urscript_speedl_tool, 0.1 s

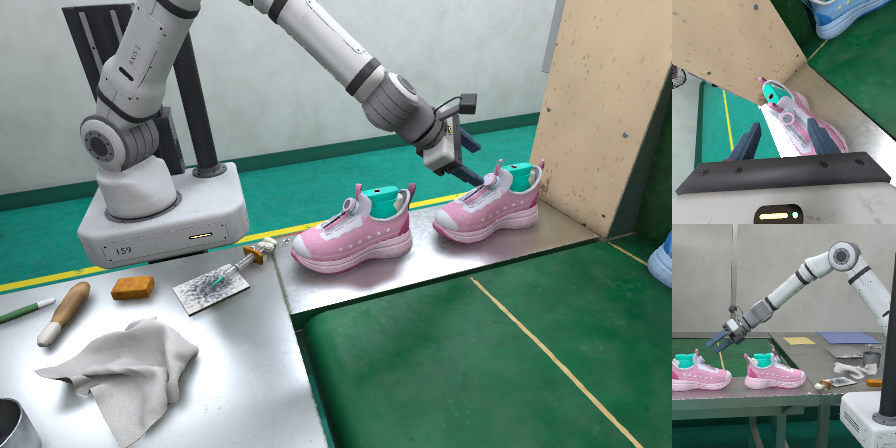R 245 298 681, 75 60 27, -12 52 -85, 66. Camera 450, -2 52 85, 100 5 0

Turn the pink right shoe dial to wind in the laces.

speedl(in_tool([0.051, -0.058, -0.121, 0.00, 0.00, 0.00]), a=5)
rq_move(69)
